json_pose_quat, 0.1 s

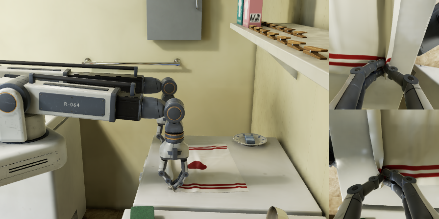R 398 -488 21, 0 0 -100, 79 -62 0, 0, tips 0 -9 146, 12 4 147, -12 4 147. L 600 -225 20, -1 1 -100, -79 61 2, 0, tips 0 6 146, 12 -7 148, -12 -6 147. Camera -296 -1256 575, 62 73 -28, 76 -65 -1
{"right": {"position": [0.398, -0.488, 0.021], "rotation": [0.001, -0.899, -0.438, 0.000], "gripper": 0.000, "thumb": [0.000, -0.009, 0.146], "index": [0.012, 0.004, 0.147], "middle": [-0.012, 0.004, 0.147]}, "left": {"position": [0.600, -0.225, 0.020], "rotation": [0.005, 0.440, -0.898, -0.006], "gripper": 0.000, "thumb": [0.000, 0.006, 0.146], "index": [0.012, -0.007, 0.148], "middle": [-0.012, -0.006, 0.147]}}

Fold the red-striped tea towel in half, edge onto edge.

{"right": {"position": [0.396, -0.487, 0.016], "thumb": [0.000, -0.007, 0.144], "index": [0.012, 0.004, 0.145], "middle": [-0.012, 0.005, 0.146]}, "left": {"position": [0.600, -0.224, 0.016], "thumb": [0.000, 0.004, 0.144], "index": [0.012, -0.006, 0.146], "middle": [-0.012, -0.006, 0.146]}}
